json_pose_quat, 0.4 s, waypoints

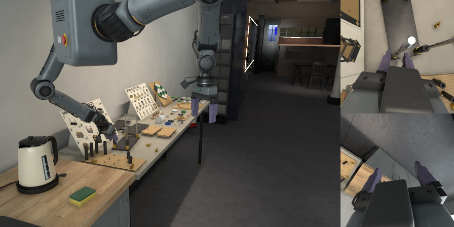R 336 -364 396, 0 0 -100, 0 -100 0, 94. L 272 404 69, 54 26 -80, 44 -90 0, 35. Base. Camera -364 -1148 690, 55 79 -26, 83 -56 2
{"right": {"position": [0.336, -0.364, 0.396], "rotation": [0.000, -1.000, 0.000, 0.000], "gripper": 0.094}, "left": {"position": [0.272, 0.404, 0.069], "rotation": [0.070, -0.923, -0.215, -0.311], "gripper": 0.035}, "base": [0.000, 0.000, 0.000]}

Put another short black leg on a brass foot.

{"left": {"position": [0.253, 0.340, 0.087], "rotation": [0.046, -0.937, -0.142, -0.315], "gripper": 0.041}}
